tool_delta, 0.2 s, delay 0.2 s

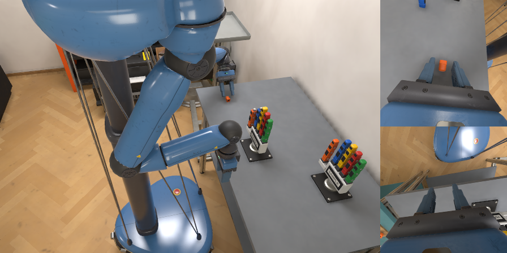R 127 832 566, 0 100 0, -22 0 98, 43. L 212 928 1149, 15 70 -69, -98 0 -21, 42. Base. Camera 1770, 1 72 70, 100 -1 0

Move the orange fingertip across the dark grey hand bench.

R500500500 L485500513502499499492 B500500500
